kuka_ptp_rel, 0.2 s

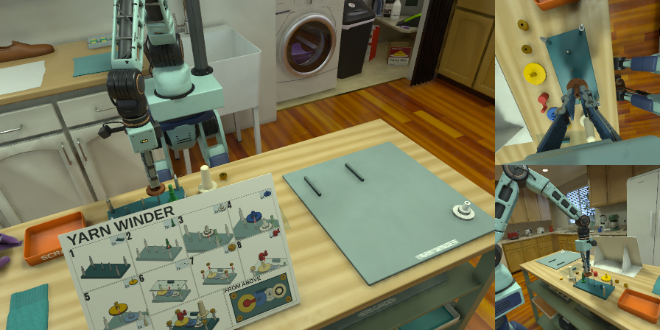R joints 14 25 -8 111 5 45 61, 454 -158 121, 0 0 -100, -100 -8 0, 13. Torso joints 379. Base. Camera 1272 -154 740, -75 25 -61, 36 93 -6

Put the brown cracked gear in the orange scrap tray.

PTP_REL {A1 1.36, A2 -0.64, A3 -0.42, A4 -1.94, A5 -0.08, A6 2.66, A7 -1.57}
GRIP(8.1)
